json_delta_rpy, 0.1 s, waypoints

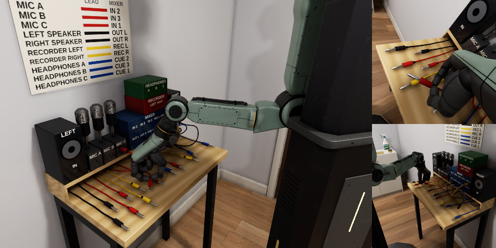R 196 396 53, -9 -14 -99, 29 94 -16, 0, tips 22 45 128, 25 65 130, 8 54 75, -14 51 67. Base. Camera -464 469 539, 88 -25 -39, -27 -96 2

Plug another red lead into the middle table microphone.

{"arm": {"position": {"x": 2.8, "y": 6.4, "z": 3.8}, "rotation": {"roll": -0.7, "pitch": 0.8, "yaw": -8.1}, "thumb": {"thumb_x": 1.1, "thumb_y": 8.1, "thumb_z": -4.5}, "index": {"index_x": 1.3, "index_y": -6.2, "index_z": -3.0}, "middle": {"middle_x": 0.0, "middle_y": 0.0, "middle_z": -0.1}, "ring": {"ring_x": 0.0, "ring_y": 0.0, "ring_z": -0.1}}, "base": {"forward": 0.8, "left": 0.0, "turn_left": 0.0}}
